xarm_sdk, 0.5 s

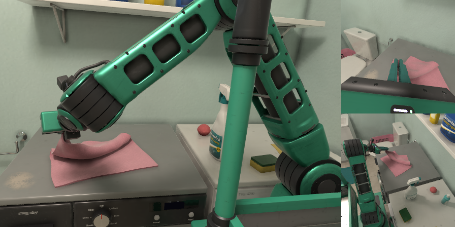R 526 561 990, 83 30 -47, 34 -94 0, 6. Camera -219 408 1266, 94 -21 -28, -20 -98 7
arm.set_servo_cartesian([526.1, 561.2, 990.2, -179.9, -62.2, 20.0])
arm.set_gripper_position(39)

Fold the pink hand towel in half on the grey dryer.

arm.set_servo_cartesian([524.0, 561.4, 988.5, -180.0, -62.9, 20.1])
arm.set_gripper_position(49)
